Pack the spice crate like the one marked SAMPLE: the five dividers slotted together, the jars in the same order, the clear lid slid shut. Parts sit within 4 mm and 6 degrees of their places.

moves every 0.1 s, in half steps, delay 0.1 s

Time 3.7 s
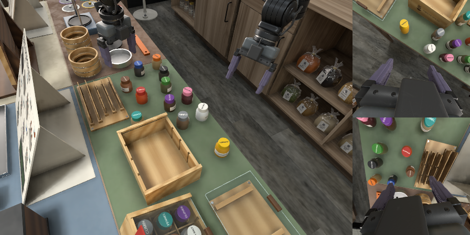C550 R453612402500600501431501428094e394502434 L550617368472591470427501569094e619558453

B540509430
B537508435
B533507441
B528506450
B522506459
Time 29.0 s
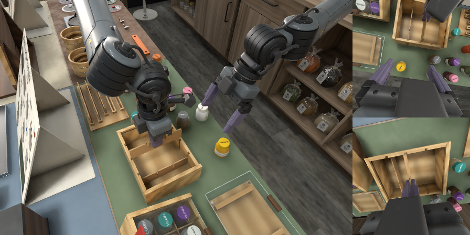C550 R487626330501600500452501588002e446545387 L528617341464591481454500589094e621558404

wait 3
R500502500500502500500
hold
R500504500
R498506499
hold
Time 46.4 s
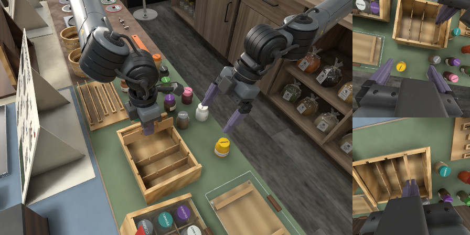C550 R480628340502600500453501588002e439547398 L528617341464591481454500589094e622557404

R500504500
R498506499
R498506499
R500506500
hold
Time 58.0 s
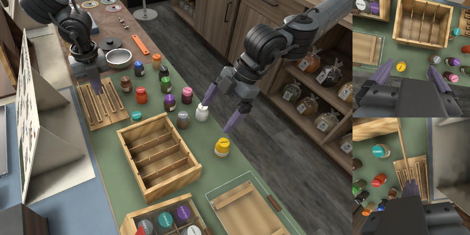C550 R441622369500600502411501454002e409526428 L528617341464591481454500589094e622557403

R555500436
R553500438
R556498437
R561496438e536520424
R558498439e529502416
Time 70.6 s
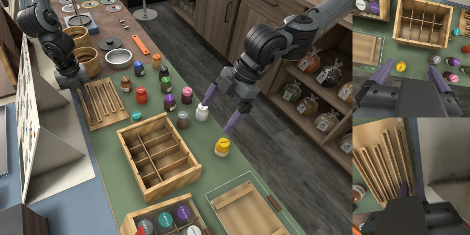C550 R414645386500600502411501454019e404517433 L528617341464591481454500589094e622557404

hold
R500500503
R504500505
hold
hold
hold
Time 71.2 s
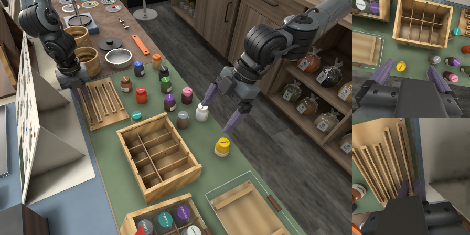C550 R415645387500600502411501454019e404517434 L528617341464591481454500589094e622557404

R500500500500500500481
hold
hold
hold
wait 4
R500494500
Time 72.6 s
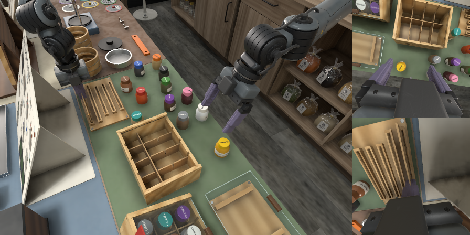C550 R415642387500600502411501454002e403515435 L528617341464591481454500589094e622557404

R512450501
R520438503
R533436500
R546442493
R561460474
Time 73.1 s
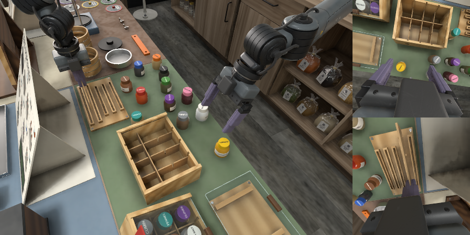C550 R421626388500600502411501454002e400506439 L527617341463591481454500589094e622557404

R567482456
R569496447
R566500448
R565500446e519542446
R566498448
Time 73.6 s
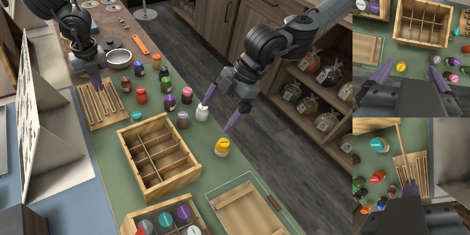C550 R439622375500600502411501454002e402514431 L528617341464591481454500589094e622557404

R566498445
R567500446500498500500
R569498447
R569498447
R566498448
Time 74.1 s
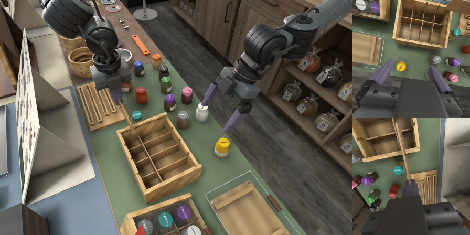C550 R459622359500600502412501453002e413528411 L528617341464591481454500589094e622557403

R565498446
R563500445
R565500446e546518434
R566498448e543502425
R566498448e544492420
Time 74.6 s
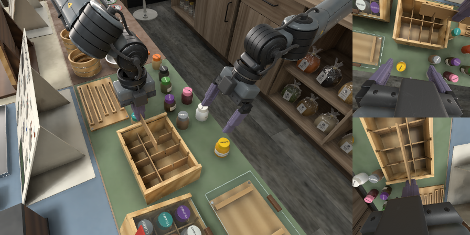C550 R475622345500600502412501453002e423534397 L528617341464591481454500589094e622557403

R560502453e544490430
R549508460
R532514475
R519518489
R507512498
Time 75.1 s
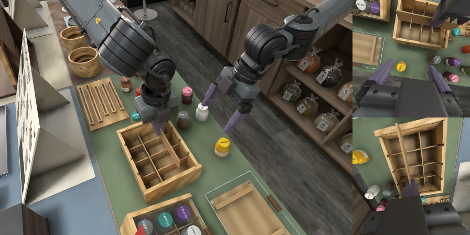C550 R489624335500600502412501453002e436534381 L528617341464591481454500589094e622557403

hold
hold
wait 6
R500502500500498500500
R503504500
R506508499
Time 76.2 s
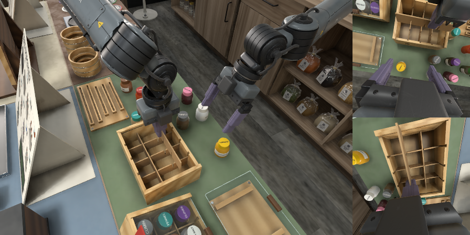C550 R489625335500600502412501453002e436534381 L528617341464591481454500589094e622557404

R504510501
R502508501
R497508500
R498508499
R500506500
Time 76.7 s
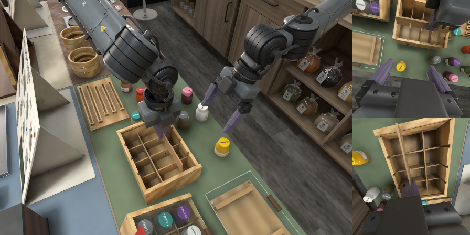C550 R489628335500600502412501453002e437535381 L528617341464591481454500589094e622557404

R500504500
R500504500
R500506500
R500508500
R500508500
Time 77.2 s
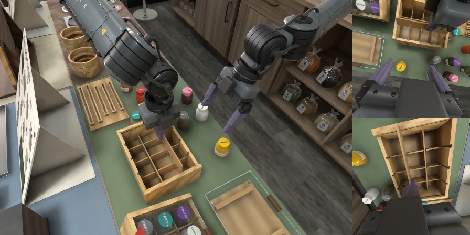C550 R489629335500600502412501453002e437535381 L528617341464591481454500589094e622557404

R500510500
R500512500
R502512501
R502512501
R501512498
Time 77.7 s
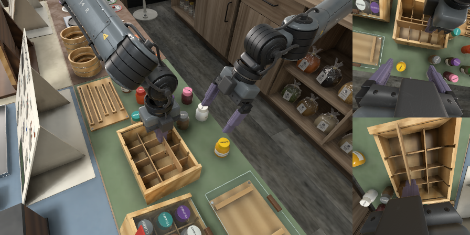C550 R490632335500600502412501453002e438536381 L528617341464591481454500589094e622557404

R501510498
R500508500
R500508500
R500508500
R500506500
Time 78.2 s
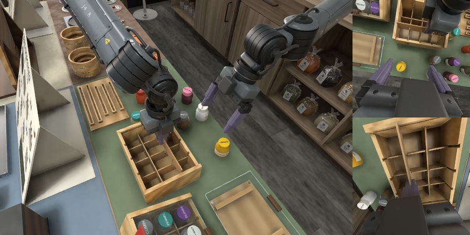C550 R490635335500600502412501453002e439537381 L528617341464591481454500589094e622557404

R498504499
R498504499
R500504500
R500506500
R500508500
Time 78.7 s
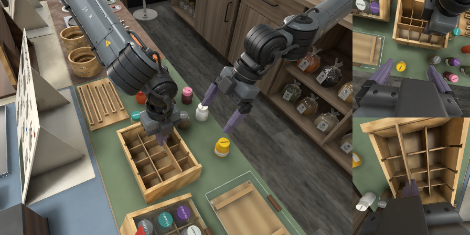C550 R490636335500600502412501453002e440538382 L528617341464591481454500589094e622557404

R500508500
R500510500
R500510500
R500510500
R500510500
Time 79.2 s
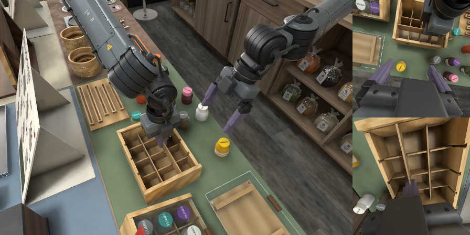C550 R489639335500600502412501453002e441538382 L528617341464591481454500589094e622557404

R502508501
R502506501
R500504500
R500504500
R500506500
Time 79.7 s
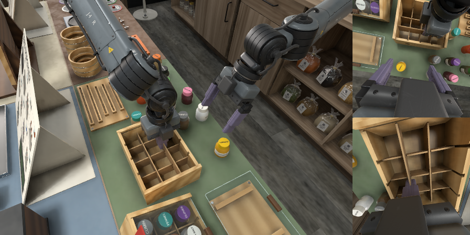C550 R489641335500600502412501453002e442539382 L528617341464591481454500589094e622557404

R500508500
R500508500
R500510500
R500510500
R500510500
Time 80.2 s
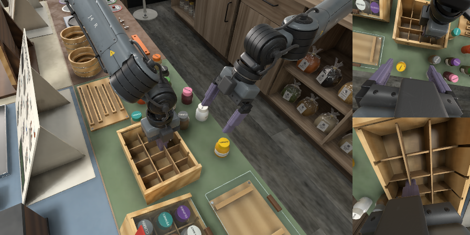C550 R490643335500600502412501453002e443540382 L528617341464591481454500589094e622557404

R500508500
R500506500
R498506499
R498506499
R500506500
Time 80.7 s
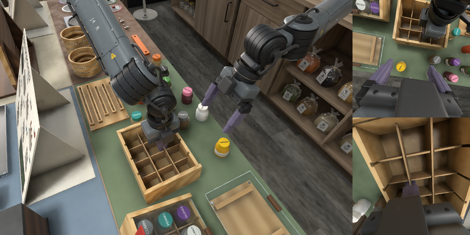C550 R489645335500600502412501453002e444540382 L528617341464591481454500589094e622557404

hold
hold
hold
R500500500500500500517
hold
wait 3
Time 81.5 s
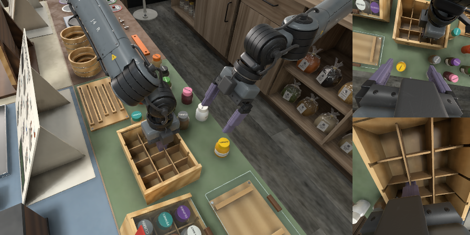C550 R489646335500600502412501453008e444540382 L528617341464591481454500589094e622557404

hold
hold
hold
R500480500500500500519e488490496 L504500495500504500500
R498460499 L507500488500508500500
R497440498 L509498482500510500500
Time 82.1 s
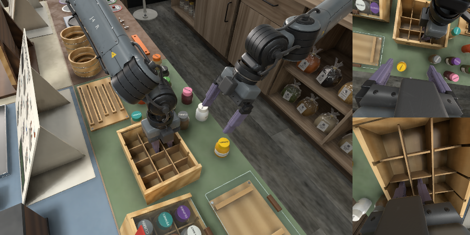C550 R490643335500600502412501452038e443539382 L528617341463591481456500590094e621558404

R500430500500498500500 L512498481500514500500
R505436506500488500500 L518500481500516500500
R509452512500478500500 L518498476500516500500
R512474517500470500500 L520498475500518500500
R511492519502466501500 L520498475501518498500
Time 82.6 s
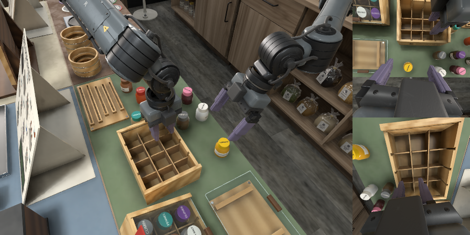C550 R491627337500600501420501440038e436535381 L533617334460591487471501596094e612560404

R512500517502464501500 L520498475501518498500
R512500517500466500500 L518500474500518500500
R512500520500466500500 L517500475500518500500
R512502520500466500500e499492492 L518500476501518498500e506502446
R514502518500464500500 L518498474500516500500e525498436
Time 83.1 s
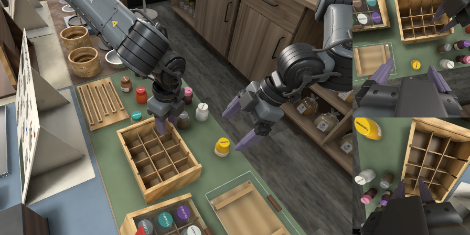C550 R495627341499600501442500419038e436534380 L537616328459591493486501599094e608562396

R514500518500464500500 L516498472500516500500e534494433
R514502521500466500500 L518500476500518500500e534488433
R512502520500466500500 L518498476502518501500e536484434
R512502517500466500500 L520500475502518501500e536482437
R512500517500466500500 L520500475500518500500e533480442
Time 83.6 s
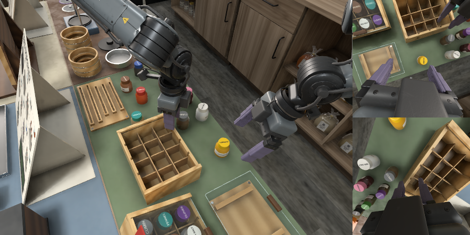C550 R500628347499600500475500403038e436532378 L543616320458591501504500600094e619558375

R511498519500466500500 L520500475500518500500e530478445
R511500521502464501500 L520498475500518500500e527476445
R512500520500464500500 L520498475500518500500e526474447
R514502518500466500500 L520498475500518500500e525472448
R511502519500466500500 L518498476500518500500e521472450
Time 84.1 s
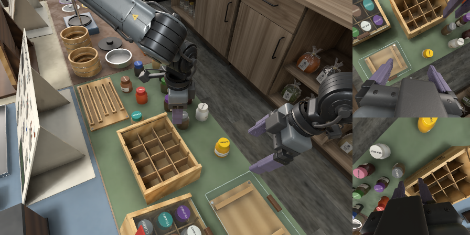C550 R503627351498600500505500400038e437532377 L548616314459591508520501598094e625553363

R512500517500466500500 L520498475500516500500e518472454
R511502519500466500500 L520498478500516500500e517470455
R510502520500466500500 L520498478500518500500e514468455
R510502520502464501500 L520498475500518500500e509468456
R511502519502464501500 L518498474500518500500e506470456
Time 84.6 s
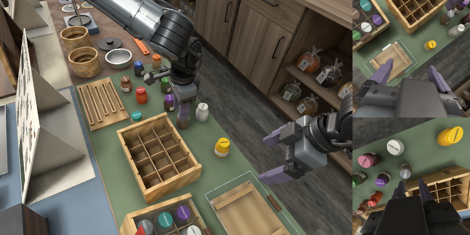C550 R507628358498600500541501409038e439530375 L554615307462591515537501593094e630543348

R512502520500466500500 L520500475500518500500e505470458
R511504519500468500500 L520500478500516500500e504470462
R509508517500470500500 L519500479500516500500
R510514513500474500500 L516498479500514500500e496480472
R507524508501484498500 L508498486500510500500
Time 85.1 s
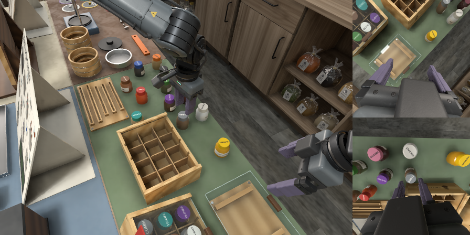C550 R510629362498600499565501424038e440530373 L558615301464591520550500586094e631537340

R500528503 L509498489500506500500e501484483
R499518502500498500500
hold
hold
hold
